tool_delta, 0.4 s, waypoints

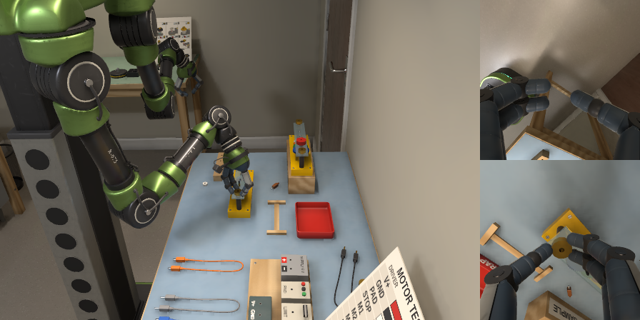R -45 752 1076, 0 100 1, -74 0 68, 17, tips 0 -17 145, 12 17 146, -12 17 147. L -267 710 1789, 0 100 0, 89 0 46, 22, tips 0 20 130, 12 -19 130, -12 -19 131. Base. Camera 851, -3 51 86, 100 5 0

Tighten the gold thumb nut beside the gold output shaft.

R500500501500501470504t500498500i500502500m500503500 L500500500500500500501t500500500i500500500m500500500 B500500500
